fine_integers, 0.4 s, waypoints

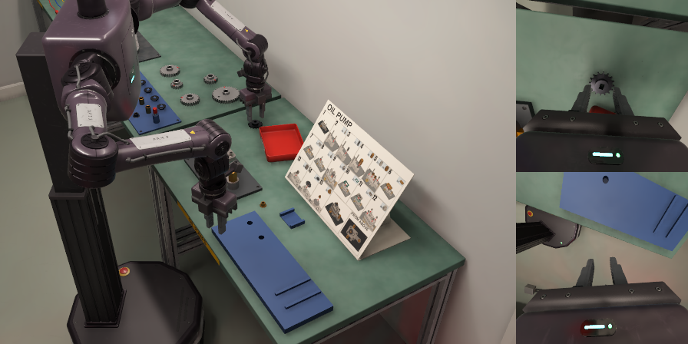R 373 -345 171, 0 0 -100, 82 -58 0, 29. L 471 387 20, 0 -1 -100, 85 52 0, 41. Base. Camera 490 -1447 1256, 0 77 -63, 100 0 0
37310,-34454,17116,-27854,-14460,-43,2925,47057,38687,1962,15345,27381,-86,4137,0,0,0

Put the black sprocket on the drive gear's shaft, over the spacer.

37320,-34460,17112,-27854,-14459,-43,2925,46820,38730,-119,15370,27426,25,4137,4,-16,0
